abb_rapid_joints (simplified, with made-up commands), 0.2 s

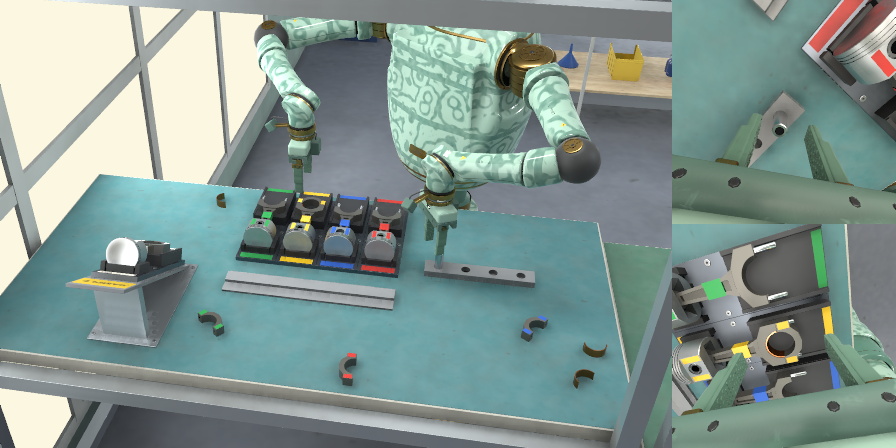R joints 85 35 -98 107 108 -95 -27, 423 -135 128, -1 1 -100, -78 -62 0, 88. L joints 79 59 -102 128 93 -89 76, 333 240 90, 0 0 -100, -39 -92 0, 50. Torso joints 400. Base. Camera 1468 1191 1152, -54 -62 -57, -76 65 1
T_ROB_R: MoveAbsJ [85.3,35.4,-97.8,107.0,108.1,-95.0,-26.9], v10, fine, tool0;
T_ROB_R: g_MoveTo 88.2;
T_ROB_L: MoveAbsJ [78.5,59.2,-102.4,127.7,93.1,-89.1,75.8], v10, fine, tool0;
T_ROB_L: g_MoveTo 49.7;
Set_torso [399.7];
Set_base [0.0,0.0,0.0];

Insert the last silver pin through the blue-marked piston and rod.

T_ROB_R: MoveAbsJ [85.7,37.3,-97.9,105.4,108.6,-94.9,-25.4], v150, fine, tool0;
T_ROB_L: MoveAbsJ [78.5,59.3,-102.4,127.6,93.2,-89.1,75.7], v10, fine, tool0;
Set_base [0.0,0.1,0.0];
